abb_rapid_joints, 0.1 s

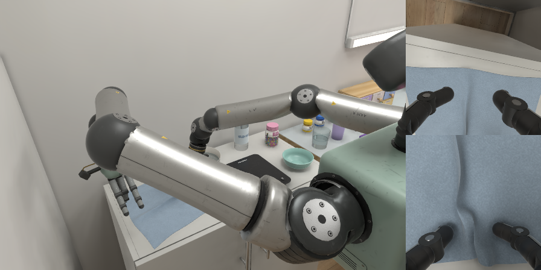R joints 102 -23 -134 41 -34 48 174, 619 217 818, -4 34 -94, 99 12 1, 40, tips 0 -30 145, 23 101 131, 0 28 147, -23 101 131. L joints 127 46 -136 75 -79 28 -61, 584 453 925, 1 -1 -100, 99 13 0, 40, tips 0 30 145, 23 -100 132, 0 -28 147, -23 -100 132. Torso joints 608. Camera -175 542 1510, 78 -39 -49, -48 -88 -5
T_ROB_R: MoveAbsJ [101.8,-22.6,-133.8,41.4,-34.2,47.9,173.6], vmax, fine, tool0;
T_ROB_R: g_MoveTo 39.9;
T_ROB_R: Set_thumb [0.0,-29.9,144.5];
T_ROB_R: Set_index [23.0,100.7,130.9];
T_ROB_R: Set_middle [0.0,27.6,146.5];
T_ROB_R: Set_ring [-23.0,100.7,130.9];
T_ROB_L: MoveAbsJ [127.0,46.0,-136.1,75.2,-79.0,28.3,-60.5], vmax, fine, tool0;
T_ROB_L: g_MoveTo 40.1;
T_ROB_L: Set_thumb [0.0,29.6,144.9];
T_ROB_L: Set_index [23.0,-99.7,131.8];
T_ROB_L: Set_middle [0.0,-28.1,146.7];
T_ROB_L: Set_ring [-23.0,-99.6,131.8];
Set_torso [607.6];

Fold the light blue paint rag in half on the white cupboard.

T_ROB_R: MoveAbsJ [101.2,-22.6,-133.5,41.1,-35.0,47.3,172.7], vmax, fine, tool0;
T_ROB_R: g_MoveTo 39.6;
T_ROB_R: Set_thumb [0.0,-30.1,145.0];
T_ROB_R: Set_index [23.0,103.3,128.5];
T_ROB_R: Set_middle [0.0,27.9,146.8];
T_ROB_R: Set_ring [-23.0,103.3,128.5];
T_ROB_L: MoveAbsJ [126.9,45.8,-136.2,74.9,-79.0,28.5,-60.7], vmax, fine, tool0;
T_ROB_L: g_MoveTo 40.6;
T_ROB_L: Set_thumb [0.0,29.9,144.5];
T_ROB_L: Set_index [23.0,-103.5,127.9];
T_ROB_L: Set_middle [0.0,-28.9,146.7];
T_ROB_L: Set_ring [-23.0,-103.5,127.9];
